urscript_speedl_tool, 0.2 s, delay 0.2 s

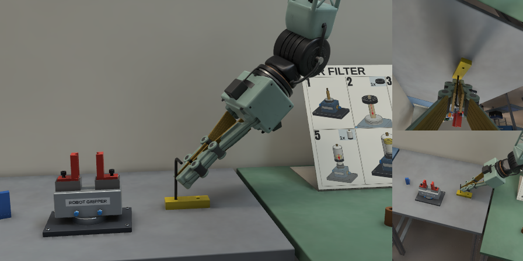R -17 270 904, -68 70 -20, 35 7 -94, 4. Camera 336, 0 20 98, 100 0 0

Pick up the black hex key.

speedl(in_tool([0.002, -0.002, 0.004, 0.00, 0.00, 0.00]), a=5)
rq_move(255)
